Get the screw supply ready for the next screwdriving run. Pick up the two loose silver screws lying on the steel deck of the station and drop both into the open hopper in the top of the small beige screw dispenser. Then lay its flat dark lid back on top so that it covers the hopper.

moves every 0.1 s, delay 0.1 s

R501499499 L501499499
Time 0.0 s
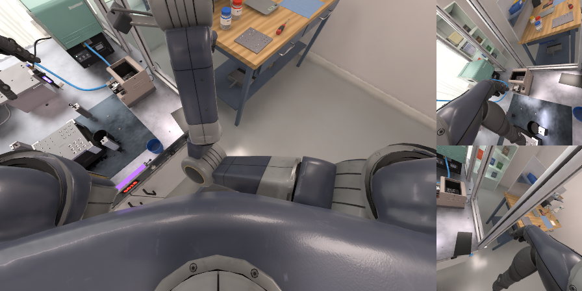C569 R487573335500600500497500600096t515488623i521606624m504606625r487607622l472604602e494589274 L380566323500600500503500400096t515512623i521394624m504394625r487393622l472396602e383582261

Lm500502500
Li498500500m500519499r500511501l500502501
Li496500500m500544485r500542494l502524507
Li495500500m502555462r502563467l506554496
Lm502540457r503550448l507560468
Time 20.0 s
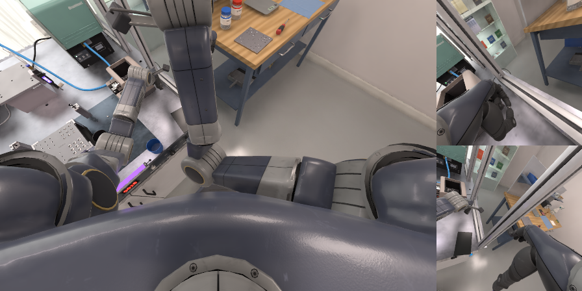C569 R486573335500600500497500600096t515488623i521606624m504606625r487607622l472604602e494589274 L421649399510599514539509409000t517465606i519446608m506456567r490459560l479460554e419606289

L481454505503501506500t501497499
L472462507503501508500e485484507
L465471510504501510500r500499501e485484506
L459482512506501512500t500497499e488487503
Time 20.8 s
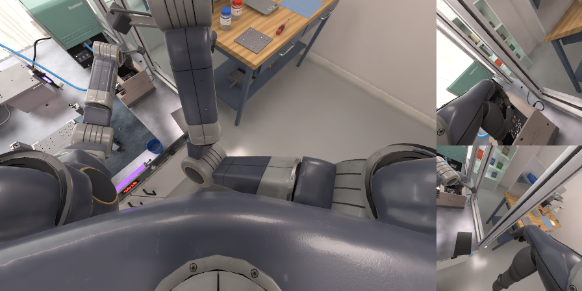C569 R486573335500600500497500600096t515488623i521606624m504606625r487607622l472604602e494589274 L390628408482595527531531410000t517464606i519446608m506456568r490458561l479459554e409596293

L467516509506500509500t501496498l500500499
L481526505504500506500m500500498r500500498
L493532502r500499498l500500498
L500529500502500501500m500499498r500499498
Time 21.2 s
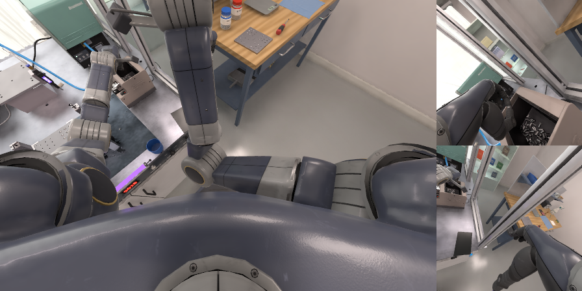C569 R487573335500600500497500600096t515488623i521606624m504606625r487607622l472604602e494589274 L377636412472590533526540412000t518464606i519447608m506456566r490459559l478459554e411595295

L502520499t500497499i500503499m500500499
L502510498i500502499m500500501r500500501l501500501
L501502498500500500500r500501502
Lm500500502l500500502
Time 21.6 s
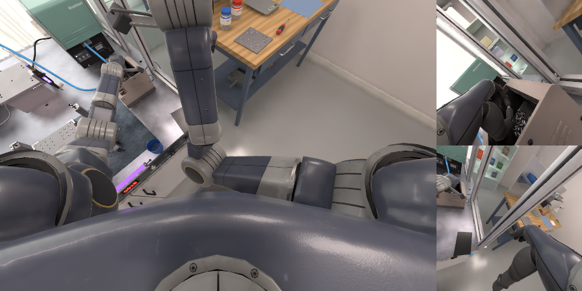C569 R486573335500600500497500600096t515488623i521606624m504606625r487607622l472604602e494589274 L377644412471590534526541413000t517464606i519447608m506456566r490458559l479459553e413596296

hold
hold
hold
hold
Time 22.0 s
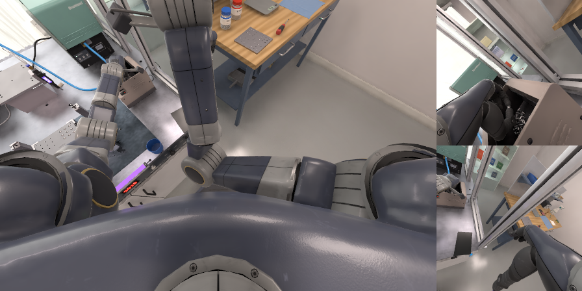C569 R486573335500600500497500600096t515488623i521606624m504606625r487607622l472604602e494589274 L377644412471590534526541413000t517464606i519446608m506456567r490459560l478460554e413596296

L502497499t501498499m500500501
Lt500499500i500501500
L501497498t500501500i500499500m500500499
Lt500502500i500498500m500500499
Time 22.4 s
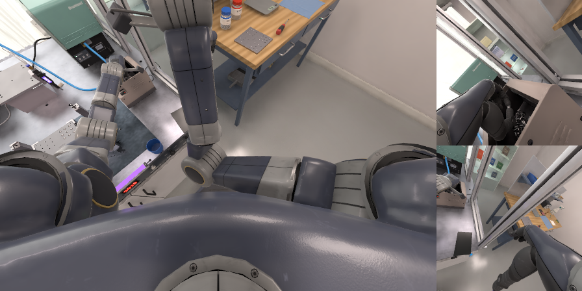C569 R486573335500600500497500600096t515488623i521606624m504606625r487607622l472604602e494589274 L377644412471590534526541413000t517464607i519446609m506456568r490459560l478459554e413596296

Lt500503500i500497499
Lt500504500i499496500
Lt500506501i499493500m500500502r500500502l500500502
Lt500502500i499494500
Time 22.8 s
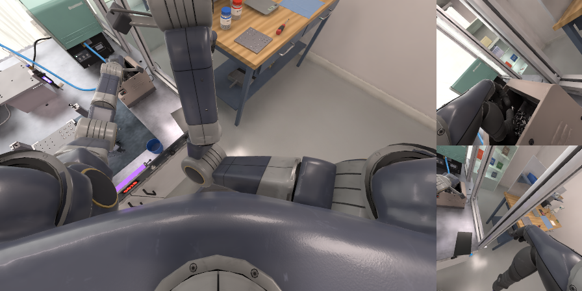C569 R486573335500600500497500600096t515488623i521606624m504606625r487607622l472604602e494589274 L377644412471590534526541413004t517468607i518442608m506456567r490459560l478460555e413596296

Lm500500502r500500502
Lm500500502r500500502l500500502
Lm500500505r500500502
Lm500500502r500500502
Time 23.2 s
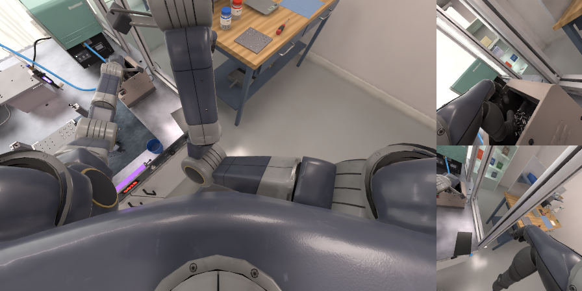C569 R486573335500600500497500600096t515488623i521606624m504606625r487607622l472604602e494589274 L377644412472590534526541413008t517469607i518437608m506456570r490459563l478460557e413596296

Lm500500502r500500502l501500501
Lm500500502
Lr500501501l501501501
Lr500501501
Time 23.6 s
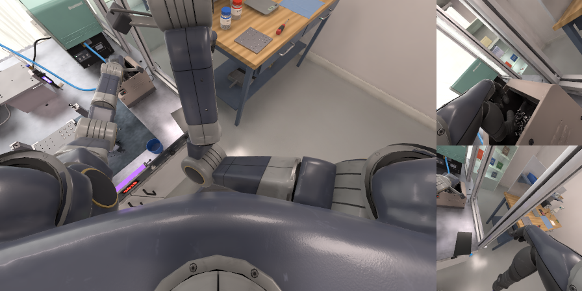C569 R486573335500600500497500600096t515488623i521606624m504606625r487607622l472604602e494589274 L377644412472590534526541413007t517469607i518437608m506457573r490459565l479460558e413596296

L502498499
L502491499
L502481498t500502500i500498500l500500501
L505469495499502500500t499510500i499490499
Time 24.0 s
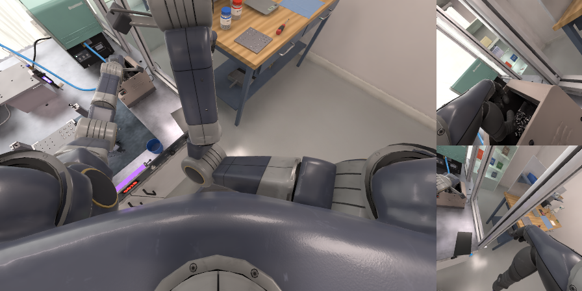C569 R486573335500600500497500600096t515488623i521606624m504606625r487607622l472604602e494589274 L377641412472590534526541413008t517469607i518436608m506456574r490460566l479461559e412596295

L511460490498504501500t498516504i497482505e484498488
L522468483496509502500t498517511i498477516
L532484476495513502500t499521516i499475516
L537496473494515503500t499527511i500477507
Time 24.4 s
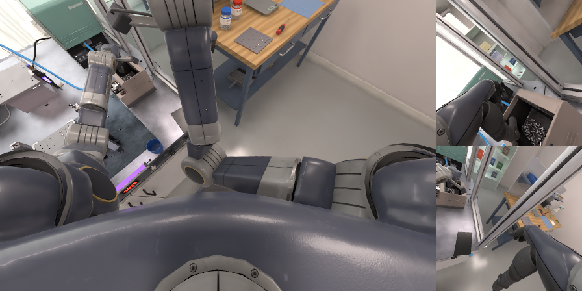C569 R486573335500600500497500600096t515488623i521606624m504606625r487607622l472604602e494589274 L384628407473590533517538409037t515487615i515413621m506456574r490460566l479461560e406598287

L537499472494516504500t501521505
L537500472494516504500
L538500472494515504500t500504500
L538502472494516504500e495506484
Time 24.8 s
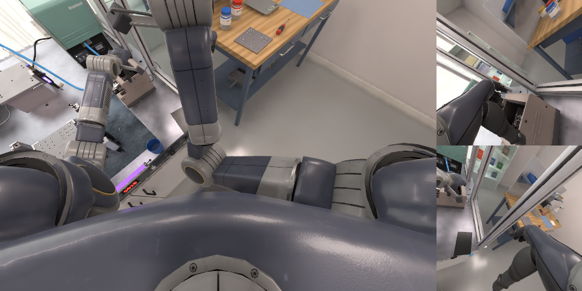C569 R486573335500600500497500600096t515488623i521606624m504606625r487607622l472604602e494589274 L400627396475592531493531405071t516511623i515395624m506456574r490460566l479461560e405604277

L537505472494516505500e495505485
L537509472495516505500e498506485
L538514472495516505500
L537519472496516506500
